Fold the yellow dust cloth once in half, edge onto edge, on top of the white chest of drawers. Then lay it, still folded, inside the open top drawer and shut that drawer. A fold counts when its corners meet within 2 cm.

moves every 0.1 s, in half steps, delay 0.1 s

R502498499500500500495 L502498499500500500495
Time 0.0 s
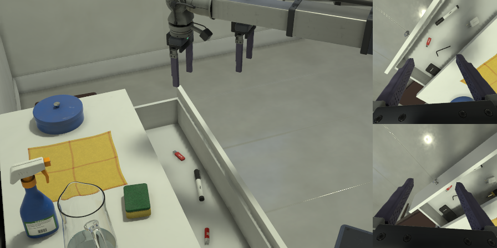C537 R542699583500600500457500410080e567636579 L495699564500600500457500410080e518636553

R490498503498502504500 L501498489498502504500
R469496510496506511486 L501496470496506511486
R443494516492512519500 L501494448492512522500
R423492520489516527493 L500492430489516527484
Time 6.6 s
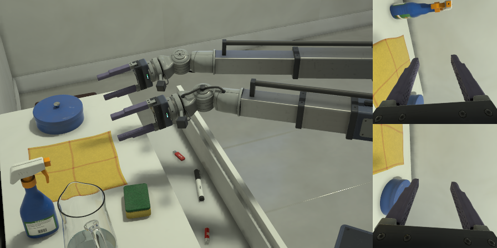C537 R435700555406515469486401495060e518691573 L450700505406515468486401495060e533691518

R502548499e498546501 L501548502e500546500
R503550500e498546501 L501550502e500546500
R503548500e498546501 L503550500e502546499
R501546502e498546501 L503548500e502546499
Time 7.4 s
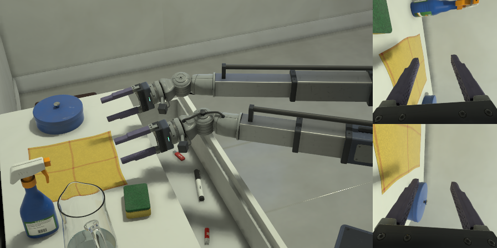C537 R435720555406515469486401495060e518711573 L450720505406515468486401495060e533711519

R503530500e500540500 L501530502e500540500
R502520499e498526501 L501520502e500526500
R503510500e498514501 L501510502e499514498
R503504500 L503504500
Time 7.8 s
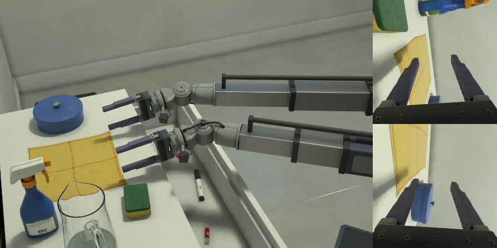C537 R435728555406513469487401496060e519719573 L450727505406513468488401496060e533719519

hold
hold
hold
R485504497500500497500 L483504498500500497500
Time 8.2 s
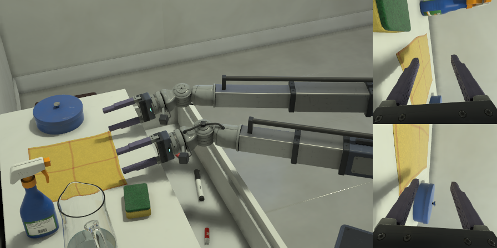C537 R435728555406514469487401496060e519720573 L451728505406513468487401495060e533720519

R471514496502500493500 L467514498502500493500
R465528492505500488500 L461528496505500488500
R472534495507500484500 L469534497506500485500
R485528497504498486500 L483528498504500486500
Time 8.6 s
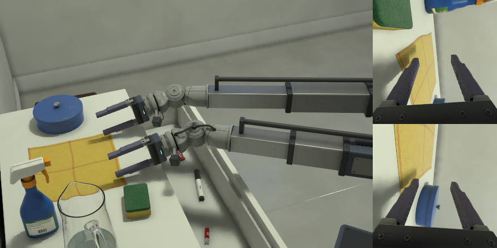C537 R429733554407520469481402493060e513720572 L444733505407520468481402493060e528720518

R496518501502500490500 L494518499502500490500
R501508502 L503508500
hold
hold
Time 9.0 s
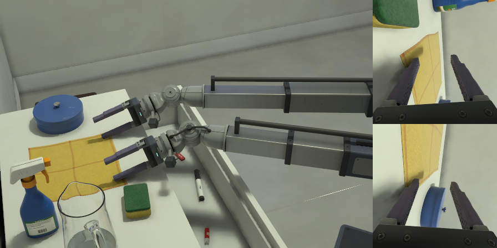C537 R428736553408526469476403492059e510719571 L443736504408526469476403492059e524719518

hold
R510504502 L510502502
R521504506 L521502506
R537502513 L537502513
R549502519 L552502519
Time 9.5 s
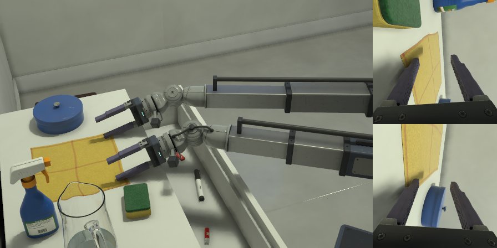C537 R430736554408525469476403492059e512720571 L445736505408525469476403492060e526720518

R556502521 L560502523
R556502521 L560502523
R559502521 L559502521
R556502521 L559502521
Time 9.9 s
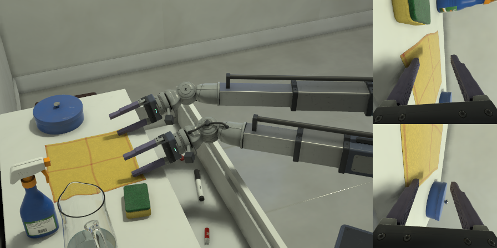C537 R441736558408525469476403492059e522720575 L457736509408525469476403492060e536720521

R559502521 L561502520
R558502523 L560502523
R558502523 L560502523
R554500518 L556502521
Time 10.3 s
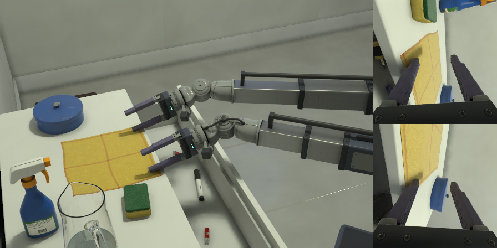C537 R452736562408525469476403492059e533720578 L469736513408525469476403492060e548720524

R544500516 L547500516
R531500513500498500500 L533500512
R523494509500498503500 L525494508500500503500
R525488511499500506500 L523488509499500506500
